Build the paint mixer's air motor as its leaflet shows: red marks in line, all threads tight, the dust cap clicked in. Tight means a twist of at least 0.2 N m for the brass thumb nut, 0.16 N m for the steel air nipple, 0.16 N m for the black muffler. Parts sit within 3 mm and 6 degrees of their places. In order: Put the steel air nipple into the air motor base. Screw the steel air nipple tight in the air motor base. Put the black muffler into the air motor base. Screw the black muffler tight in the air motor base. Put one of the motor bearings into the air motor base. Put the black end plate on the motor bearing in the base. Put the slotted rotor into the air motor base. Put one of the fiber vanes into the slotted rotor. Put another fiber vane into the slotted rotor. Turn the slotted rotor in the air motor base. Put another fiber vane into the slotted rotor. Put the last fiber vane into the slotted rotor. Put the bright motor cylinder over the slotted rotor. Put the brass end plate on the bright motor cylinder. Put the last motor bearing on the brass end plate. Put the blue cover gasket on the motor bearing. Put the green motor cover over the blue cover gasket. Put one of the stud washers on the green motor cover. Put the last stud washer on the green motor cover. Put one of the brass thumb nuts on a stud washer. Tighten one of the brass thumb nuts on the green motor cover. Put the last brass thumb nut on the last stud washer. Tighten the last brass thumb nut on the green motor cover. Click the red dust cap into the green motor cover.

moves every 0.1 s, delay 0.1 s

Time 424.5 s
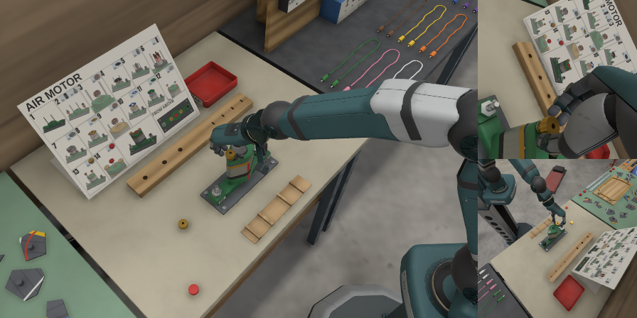C554 R497698396505598520407497536023t515527625i521567625m504564625e583599335

Ri500495500m500495500
R500500500499501500500i500497500m500500499
R501500501495507502500t501512497i500494498m500497498
R502499501491513504500t502522493i500488495m500494497
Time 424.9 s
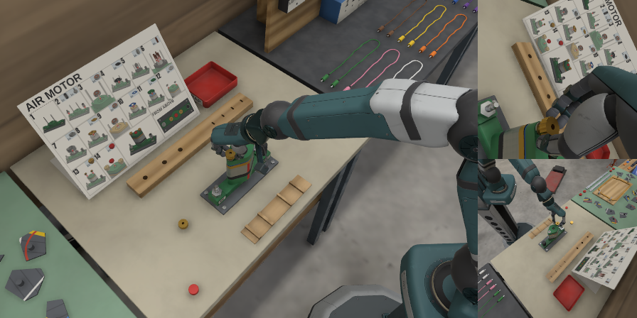C554 R497698396505598520407498536021t515526625i521563626m504560626e583599335

R502499502488518506500t503529489i499482493m501490496
R502499502488519508500t504527490
R502498503488520509500t506529488i498481492m501489495
R502499503489520509500t509533486i499479491m500487494
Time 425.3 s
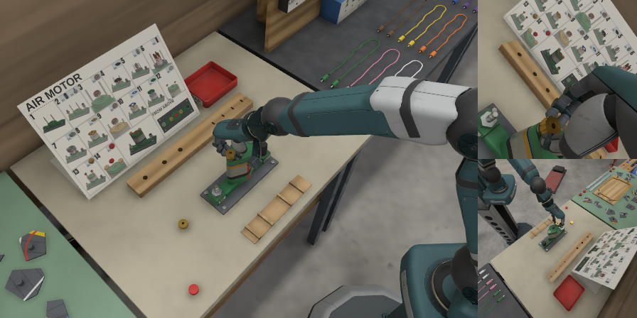C554 R497698396500600504417497556016t511530624i521561625m504561625e583599335

R503499503490518509500t510534485i499479490m500486494
R503499503492516508500
R501499502495510506500t510531487i496481492m501488495
Rt509525491i496485494m501490496
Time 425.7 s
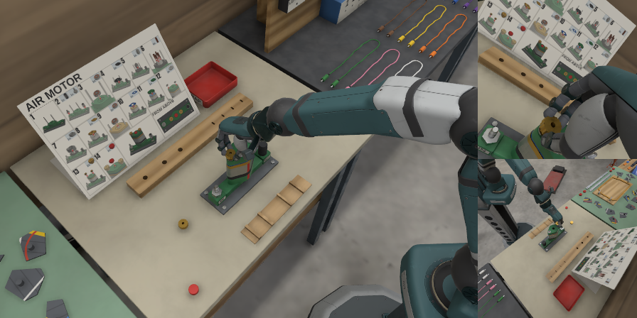C554 R497698396487599492434498575014t512531623i524560625m503560625e584599336

Rt509528489i496483493m501489496
Rt509532487i496480491m501488495
R501499501499501501500t509533485i497479490m501487494
R501499501497507505500
